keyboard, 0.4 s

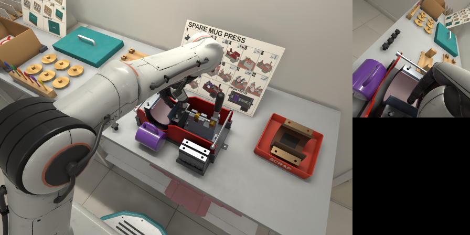R -13 608 489, 16 99 -7, -79 17 59, 17, tips 21 38 176, 22 89 178, 9 62 102, -14 58 91, -31 57 80. Base. Camera 730, -1 81 58, 100 2 0

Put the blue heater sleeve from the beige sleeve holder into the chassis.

> a3 r18 s1 x3 thumb 0 5 0 middle 0 0 2 ring 0 -1 2 little -1 0 2
